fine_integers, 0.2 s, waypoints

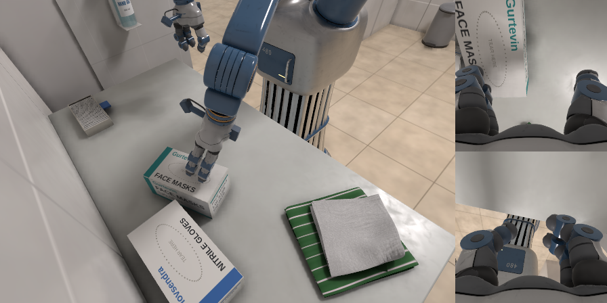R 470 -80 193, -1 7 -100, 14 -99 -7, 35, tips 0 -30 116, 15 28 118, -15 28 117. L 664 252 119, 12 -25 -96, -91 -40 0, 115, tips 0 72 116, 15 -71 117, -15 -71 117. Camera 855 579 537, -38 -54 -75, -76 64 -8
46992,-8009,19283,-30669,-2097,115,3524,0,-2981,11569,1519,2809,11759,-1514,2796,11715,66408,25206,11922,24883,-16212,3553,11460,0,7188,11557,1524,-7095,11728,-1532,-7089,11743

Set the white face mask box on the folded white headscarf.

46963,-8011,19299,-30667,-2097,116,3578,0,-3011,11611,1540,2848,11776,-1468,2865,11713,68013,24309,11569,25097,-16507,4283,11460,0,7138,11600,1532,-7085,11734,-1521,-7076,11751
